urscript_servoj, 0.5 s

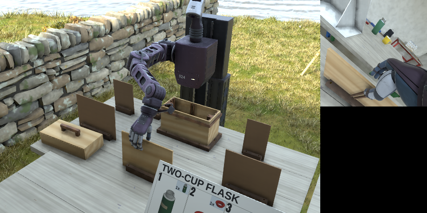R joints 99 -2 -105 56 -108 65 -113, 645 81 165, 0 0 -100, 100 -4 0, 35, tips 13 15 104, 18 63 105, 3 63 105, -10 64 102, -23 65 92. Torso joints 575. Base. Camera 1466 645 893, -75 -45 -49, -52 86 1
servoj([1.7316, -0.0308, -1.8303, 0.9712, -1.8826, 1.1404, -1.9692])
rq_move(144)
set_thumb([0.013, 0.015, 0.104])
set_index([0.018, 0.063, 0.105])
set_middle([0.003, 0.063, 0.105])
set_ring([-0.010, 0.064, 0.102])
set_little([-0.023, 0.065, 0.092])
set_torso([0.575])
set_base([0.000, 0.000, 0.0000])

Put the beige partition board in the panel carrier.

servoj([1.7320, -0.0310, -1.8312, 0.9711, -1.8815, 1.1397, -1.9694])
rq_move(191)
set_thumb([0.013, 0.023, 0.104])
set_index([0.018, 0.054, 0.105])
set_middle([0.003, 0.055, 0.105])
set_ring([-0.010, 0.054, 0.102])
set_little([-0.023, 0.058, 0.092])
set_base([0.000, 0.000, -0.0001])
